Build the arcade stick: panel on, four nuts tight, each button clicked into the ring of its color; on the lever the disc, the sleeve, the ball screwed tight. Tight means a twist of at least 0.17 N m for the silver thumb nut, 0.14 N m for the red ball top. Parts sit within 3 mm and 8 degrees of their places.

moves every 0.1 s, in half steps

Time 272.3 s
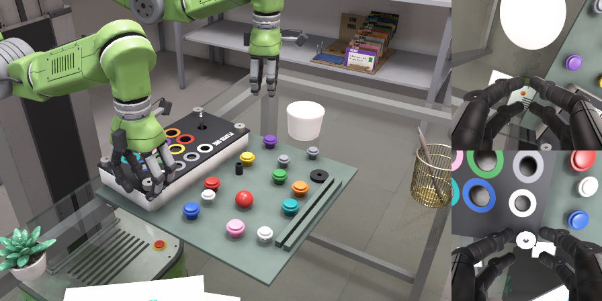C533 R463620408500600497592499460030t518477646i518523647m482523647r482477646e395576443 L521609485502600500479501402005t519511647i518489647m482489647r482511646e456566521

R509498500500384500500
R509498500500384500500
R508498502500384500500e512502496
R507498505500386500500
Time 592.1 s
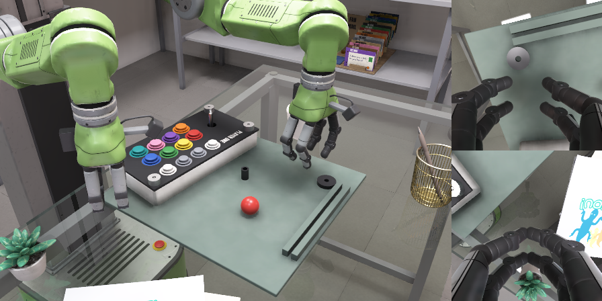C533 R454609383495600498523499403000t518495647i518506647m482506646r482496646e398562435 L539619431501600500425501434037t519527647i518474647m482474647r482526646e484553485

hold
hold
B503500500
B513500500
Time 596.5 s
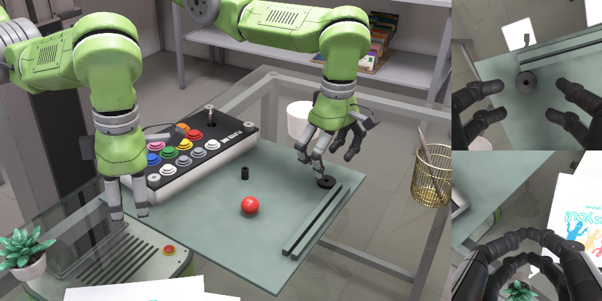C533 R462609378495600498523499403000t518495647i518506647m482506646r482496646e407562429 L548622426502600499420501440058t519542644i518468633m482470632r482530632e492555480

L496504502t500490487i500503497m500502498r500498499
Lt500490489i500503499m500502499r500498499
Lt500492495i500501500m500501500r500499500
Lt500500504i500505499m500504499r500496499
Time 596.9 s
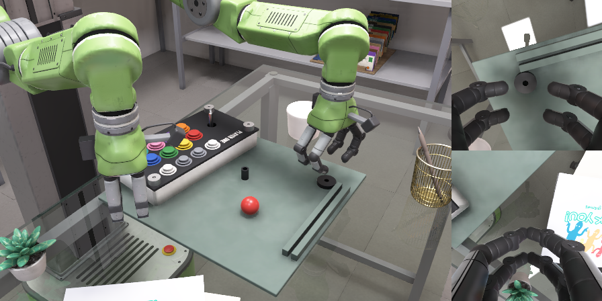C533 R462609377495600498523499403000t518495647i518506647m482506646r482496646e407562429 L547622426502600499420501439041t519529631i518472631m482472630r482528630e492555480

Lt500506505i500501500m500501500r500499500
Lt500500498
Lt500497495
L499504503t500495495
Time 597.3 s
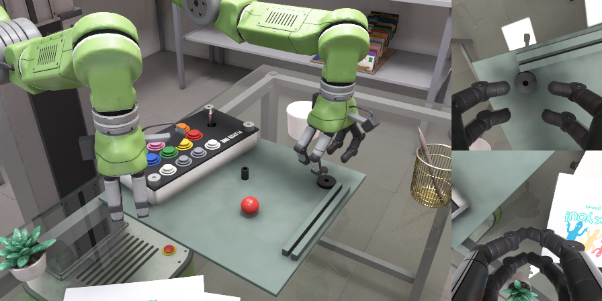C533 R462609377495600498523499403000t518495647i518506647m482506646r482496646e407562429 L547622426502600499420501439041t519530632i518473630m482473630r482527630e492555480

L501514502
L501532502t500498500
L499550503
L499552503
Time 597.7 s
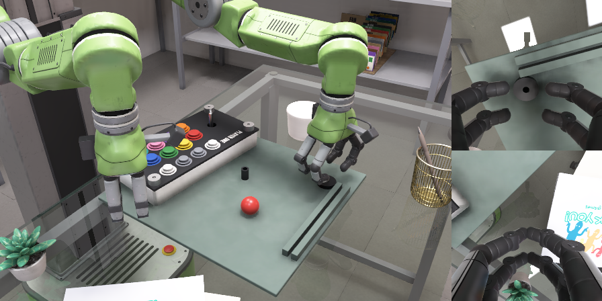C533 R462609377495600498523499403000t518495647i518506647m482506646r482496646e407562429 L548629426502600499420501439038t519527630i518473630m482473630r482527630e493556479

L499536503
L497518504
L497506504
hold
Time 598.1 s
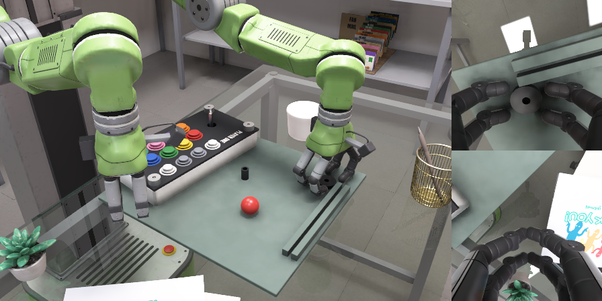C533 R462609377495600498523499403000t518495647i518506647m482506646r482496646e407562429 L548635426502600499420501439038t519527631i518473630m482473630r482527630e493557479

hold
hold
Lt500495500i500505500m500505500r500495500
hold
Li500505500
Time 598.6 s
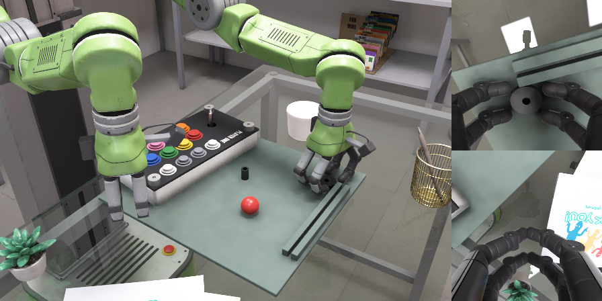C533 R462609377495600498523499403000t518495647i518506647m482506646r482496646e407562429 L548635426502600499420501439031t519523631i518476630m482476630r482524630e493557479

Lt500498500i500505500m500505500r500495500
Lt500498500i500505500m500505500r500495500
Lt500498500i500505500r500495500
Lt500497500i500505500m500505500r500495500
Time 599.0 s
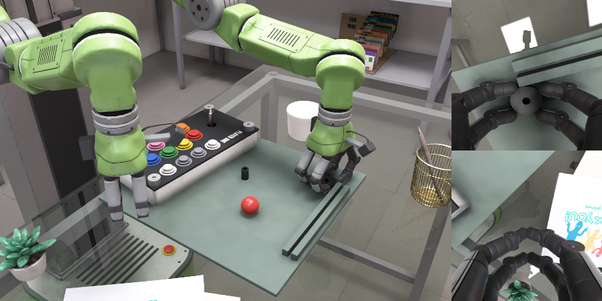C533 R462609377495600498523499403000t518495647i518506647m482506646r482496646e407562429 L548635426502600499420501439023t519521631i518482630m482482630r482518630e493557479

Lt500496500i500505500m500505500r500495500
Lt500496500i500505500r500495500
Lt500496500i500500499m500505500r500501500
Lt500496500i500500499m500499500r500500499
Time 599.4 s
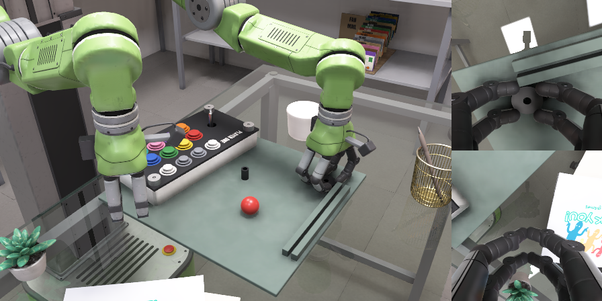C533 R462609378495600498523499403000t518495647i518506647m482506646r482496646e407562429 L548635426502600499420501439017t519517631i518484631m482485631r482516631e493557479

Lt500500499i500503498m500502499r500497498
Lt500498497i500507497m500505497r500493497
Lt500498498i500507498r500494498
Li500506498
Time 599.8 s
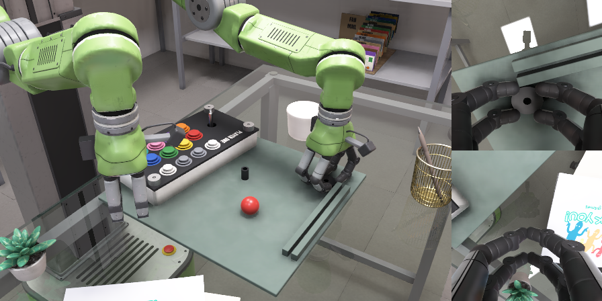C533 R462609377495600498523499403000t518495647i518506647m482506646r482496646e407562429 L548635426502600499420501439016t519517630i518484631m482485631r482517630e493557479

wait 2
Lt500498499i500504498m500504498r500495498
Lt500499500i500501500m500501500r500499500
Lt500501500i500499500m500499500r500501500
Lt500502500i500498500m500498500r500502500
Lt500503500i500497500m500497500r500503500
Lt500503500i500497500m500497500r500503500
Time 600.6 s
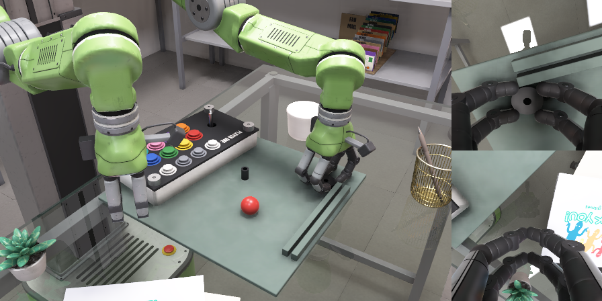C533 R462609377495600498523499403000t518495647i518506647m482506646r482496646e407562429 L548635426502600499420501439020t519518630i518483631m482483631r482518631e493557479

Lt500506500i500493500m500493500r500506500
Lm500493500
Lr500504500
hold
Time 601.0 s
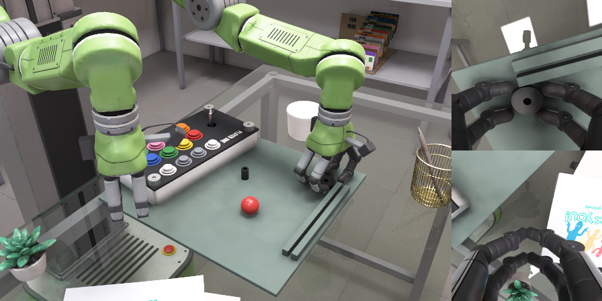C533 R462609377495600498523499403000t518495647i518506647m482506646r482496646e407562429 L548635426502600499420501439032t519524630i518476631m482476631r482524631e493557479

hold
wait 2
L497502504
L497504504
hold
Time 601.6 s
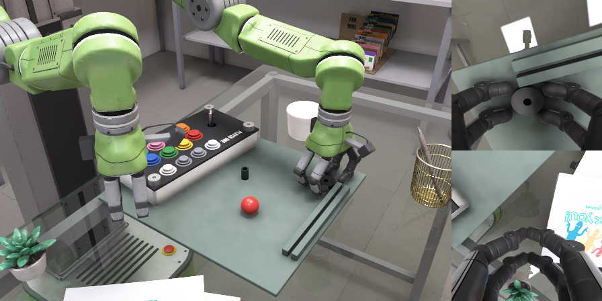C533 R462609377495600498523499403000t518495647i518506647m482506646r482496646e407562429 L548635426502600499420501439033t519524630i518476631m482476631r482524631e493557479

hold
Lt500495500i500504500m500504500r500497500
Lt500494500i500505500m500505500r500495500
Li500505500m500505500r500495500
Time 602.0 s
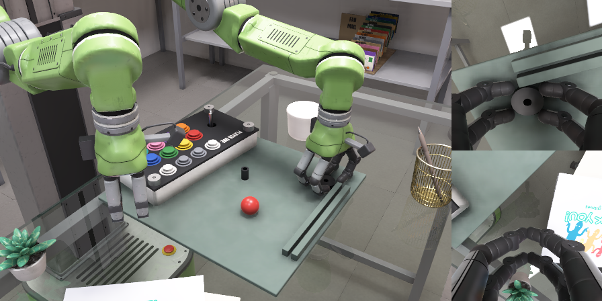C533 R462609377495600498523499403000t518495647i518506647m482506646r482496646e407562429 L548636426502600499420501439024t519520630i518479631m482479631r482521631e493557479

Lt500497500i500505500m500505500r500495500
Li500505500m500505500r500495500
Lt500498500i500505500m500505500r500495500
Lt500497500i500505500m500505500r500495500
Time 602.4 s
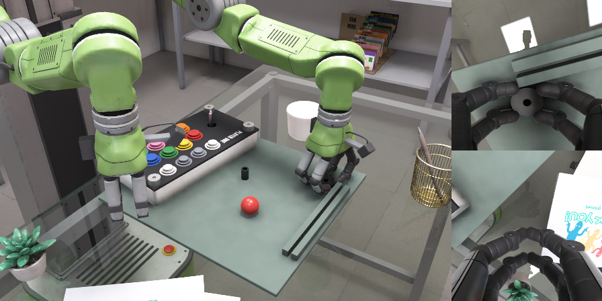C533 R462609377495600498523499403000t518495647i518506647m482506646r482496646e407562429 L548636426502600499420501439017t519517631i518484631m482484631r482516631e493557479

Lt500497500i500500499m500505500r500501500
Lt500501499i500502499m500501499r500498499
Lt500499498i500505497m500504497r500495497
Lt500498498i500506497m500505497r500493497
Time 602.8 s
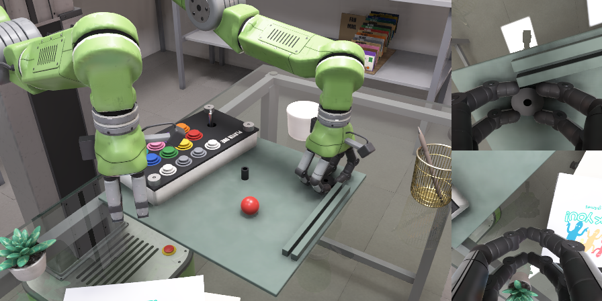C533 R462609377495600498523499403000t518495647i518506647m482506646r482496646e407562429 L548636426502600499420501439017t519517630i518484630m482485630r482517630e493557479

L499498503
L499490503
L499478503
L501458502
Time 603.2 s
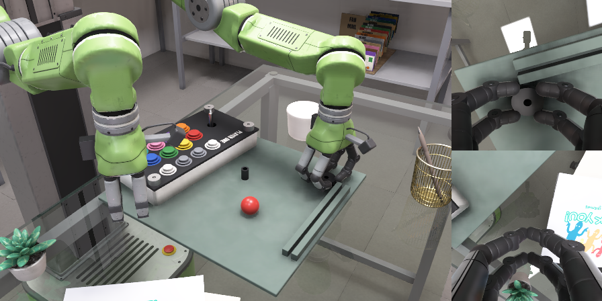C533 R462609377495600498523499403000t518495647i518506647m482506646r482496646e407562429 L548633426502600499420501439017t519517630i518484630m482485630r482517631e493557480

L500440504
L498428505
L495426507501498502500
L486436512501490502500
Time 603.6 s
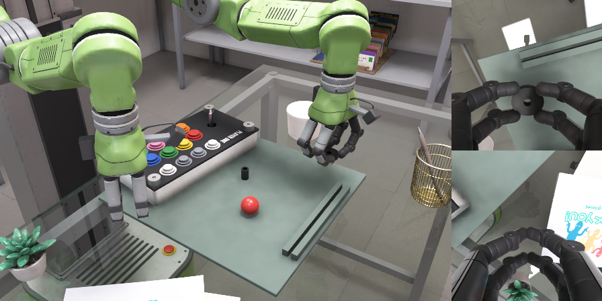C533 R462609377495600498523499403000t518495647i518506647m482506646r482496646e407562429 L547617427502600499421501438017t519517630i518484630m482485630r482517631e492555481

L473452521501480502500
L453462534501462502500
L437468547501446502500
L425478556503436501500
